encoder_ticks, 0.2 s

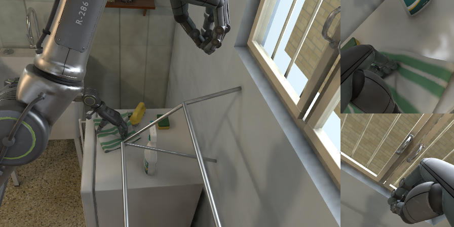R joints 139 13 20 10 -103 20, 668 3 920, 28 0 -96, 96 0 28, 0, tips 18 54 146, 27 61 150, 5 59 148, -15 61 145, -33 63 130. L joints -7 64 100 66 -56 -6, 478 609 28, -9 2 -100, -98 20 9, 114, tips 18 13 147, 25 -124 148, 5 -125 149, -15 -126 145, -33 -123 122. Torso joints 807. Camera 502 -491 1190, 18 72 -67, 98 -15 11
3624,2198,2270,2162,879,2278,0,18,54,146,27,61,150,5,59,148,-15,61,145,-33,63,130,1964,2778,3186,2802,1414,1983,114,18,13,147,25,-124,148,5,-125,149,-15,-126,145,-33,-123,122,807

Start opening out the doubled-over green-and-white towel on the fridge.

3626,2198,2266,2162,881,2278,1,21,77,135,23,45,142,5,53,145,-15,61,145,-33,63,130,1968,2776,3184,2803,1402,1979,114,18,13,147,25,-124,148,5,-125,150,-15,-125,145,-33,-123,122,807
